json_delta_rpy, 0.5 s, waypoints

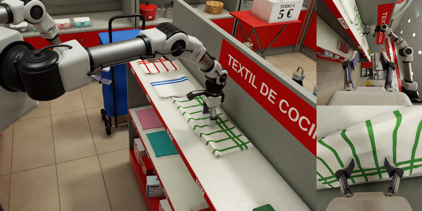R 621 -554 915, 0 0 -100, 82 58 0, 80. L 584 -75 1010, 9 -99 -5, -13 -6 99, 60. Camera -372 -755 1686, 74 33 -59, 43 -90 3

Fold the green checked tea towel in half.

{"right": {"position": {"x": -0.6, "y": 0.2, "z": -4.9}}, "left": {"position": {"x": 0.1, "y": 0.1, "z": 0.0}}}
